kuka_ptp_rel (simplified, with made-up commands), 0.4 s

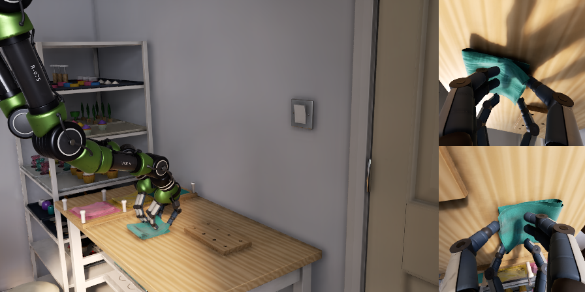R joints -14 11 62 3 -36 -160, 544 -59 814, -9 26 -96, -99 3 11, 40, tips 0 -29 146, 12 28 147, -12 28 147. L joints -20 14 58 -2 -35 -152, 544 16 813, -10 -26 -96, 99 2 -11, 40, tips 0 29 146, 12 -28 147, -12 -28 147. Torso joints 793. Base. Camera -136 -1302 1383, 59 78 -21, 80 -61 -3

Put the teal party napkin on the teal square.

R: PTP_REL {A1 -0.04, A2 1.80, A3 -2.28, A4 -0.39, A5 0.74, A6 0.18}
R: GRIP(45.0)
L: PTP_REL {A1 0.64, A2 1.57, A3 -1.96, A4 0.53, A5 0.80, A6 -0.53}
L: GRIP(44.8)
